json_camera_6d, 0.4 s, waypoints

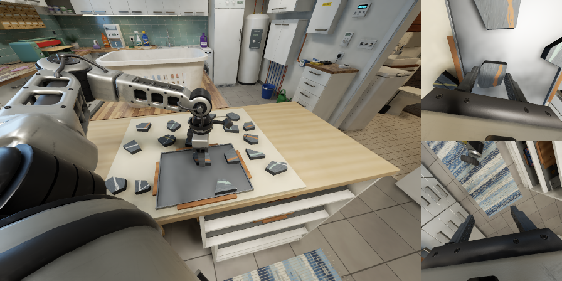R 422 293 118, 0 76 65, 15 -64 75, 80. L -28 57 514, 0 77 64, -4 64 -76, 58. Base. Head 38 40. Camera 412, 0 -77 -64
{"right": {"position": [0.422, 0.293, 0.118], "rotation": [-0.988, -0.101, 0.117, 0.155, -0.638, 0.754], "gripper": 0.080}, "left": {"position": [-0.028, 0.057, 0.514], "rotation": [0.999, 0.028, -0.033, -0.043, 0.643, -0.764], "gripper": 0.058}, "base": [0.000, 0.000, 0.000], "head": [0.668, 0.698]}

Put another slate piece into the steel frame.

{"right": {"position": [0.422, 0.293, 0.118], "rotation": [-0.988, -0.101, 0.117, 0.155, -0.638, 0.754], "gripper": 0.080}, "left": {"position": [-0.028, 0.044, 0.503], "rotation": [0.999, 0.016, -0.032, -0.035, 0.643, -0.765], "gripper": 0.085}, "base": [0.000, 0.000, 0.000], "head": [0.667, 0.698]}
